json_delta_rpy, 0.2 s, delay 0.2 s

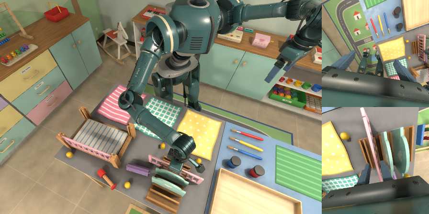R 489 -408 123, -2 -1 -100, 54 -84 0, 29. L 478 45 429, 0 0 -100, 0 -100 0, 110. Base. Camera 620 -605 846, -48 35 -81, 55 84 4

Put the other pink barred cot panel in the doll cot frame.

{"right": {"position": {"x": -0.4, "y": 0.0, "z": -25.9}, "grip": 0.22}}
